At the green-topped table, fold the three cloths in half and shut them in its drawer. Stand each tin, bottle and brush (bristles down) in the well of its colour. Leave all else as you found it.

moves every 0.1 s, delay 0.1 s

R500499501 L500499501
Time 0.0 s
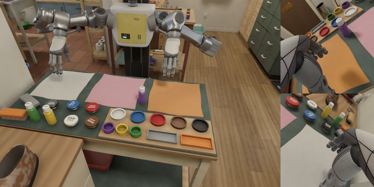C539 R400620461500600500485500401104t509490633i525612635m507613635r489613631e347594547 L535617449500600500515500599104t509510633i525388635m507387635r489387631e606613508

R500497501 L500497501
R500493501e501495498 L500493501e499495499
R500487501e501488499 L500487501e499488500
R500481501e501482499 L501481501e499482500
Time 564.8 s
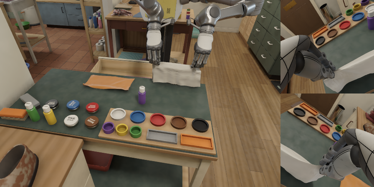C539 R521608450508600498483500402000t516537635i525552635m507552636r489551631e458521524 L567608442491600501517500599000t517457636i526446636m507449634r488449632e651556516

R489489514t502515495 L488488513t502482494
R492491511t502515495 L491492510t502482494
R495495507t502515495 L495495507t502482494
Rt502515496 Lt502482494
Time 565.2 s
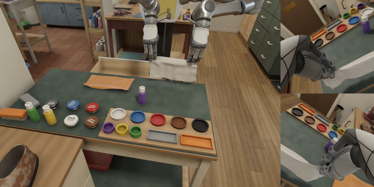C539 R517603455508600498483500402000t516537635i525552635m507552636r489551631e453516527 L562603447491600501517500598000t517457636i526446636m507449634r488449632e650554516

Rt502515496 Lt502482494
Rt502515496 Lt502482494
R499499502t502515495 L499499501t502482494
Rt502515495 Lt502482494
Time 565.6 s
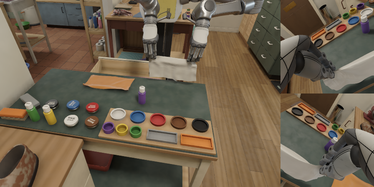C539 R517603455508600498483500402000t516537635i525552635m507552636r489551631e452516527 L562603448491600501517500598000t517457636i526446636m507449634r488449632e650554516

Rt502515495 Lt502482494
Rt502515495 Lt502482494
Rt502515495 Lt502482494
Rt502515496 Lt502482494
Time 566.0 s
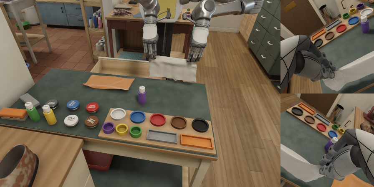C539 R517603456508600499483500402000t516537635i525552635m507552636r489551631e452516528 L562603448491600501517500598000t517457636i526446636m507449634r488449632e650554516

Rt502515496 Lt502482494
Rt502515496 Lt502482494
Rt502515495 Lt502482494
Rt502515495 Lt502482494
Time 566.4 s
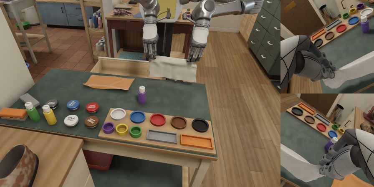C539 R517603456508600499483500402000t516537635i525552635m507552636r489551631e452516528 L562603448491600501517500598000t517457636i526446636m507449634r488449632e650554516

Rt502515495 Lt502482494
Rt502515495 Lt502482494
Rt502515495 Lt502482494
Rt502515496 Lt502482494
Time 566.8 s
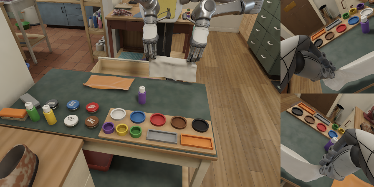C539 R517603456508600499483500402000t516537635i525552635m507552636r489551631e452516527 L562603448491600501517500598000t517457636i526446636m507449634r488449632e650554516

Rt502515496 Lt502482494
Rt502515496 Lt502482494
Rt502515495 Lt502482494
Rt502515495 Lt502482494
